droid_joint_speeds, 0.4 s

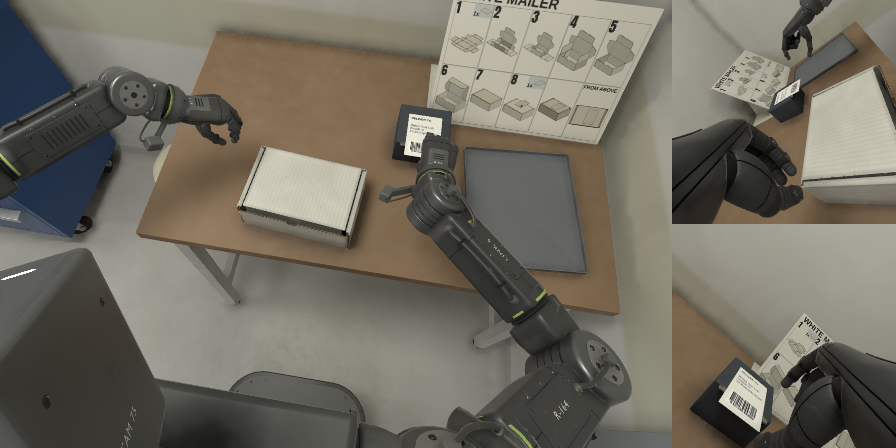R joints 38 47 -53 106 1 -56 67, 609 -220 962, 46 -3 -89, 89 -5 46, 34, tips 13 7 104, 13 70 105, 5 37 63, -8 34 55, -18 33 50. L joints 68 50 -76 87 102 -47 -37, 577 165 979, 7 -13 -99, -46 87 -15, 9, tips 13 -29 105, 18 -50 105, 4 -50 106, -10 -51 102, -23 -52 92. Torso joints 783. Base. Camera 126 -112 1652, 41 6 -91, 16 -99 1

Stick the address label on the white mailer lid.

[-0.54, -0.30, 0.28, -0.44, -1.60, 0.59, 0.90, 0.71, 0.000, 0.007, 0.000, 0.000, -0.011, -0.001, 0.000, 0.000, -0.002, 0.000, 0.000, 0.000, 0.002, 0.000, 0.000, 0.00, 0.00, 0.00, 0.00, 0.00, 0.00, 0.00, 0.89, 0.000, 0.000, 0.000, 0.000, 0.000, 0.000, 0.000, 0.000, 0.000, 0.000, 0.000, 0.000, 0.000, 0.000, 0.000, 0.000, 0.000, 0.000, 0.000]
